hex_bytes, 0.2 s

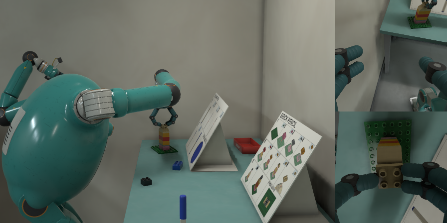R -22 430 2079, 2 100 2, 94 -3 34, 25, tips 0 -23 130, 12 19 131, -12 19 131. L -466 243 2174, 80 58 14, 17 0 -99, 72, tips 0 45 145, 12 -44 147, -12 -44 147. Base. Camera 548, 0 17 99, 100 1 0

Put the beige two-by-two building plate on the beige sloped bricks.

7FF801823800800800EAB8007ED80C8008008008008008008008008008008008006DD800800800800800800800800800800800800
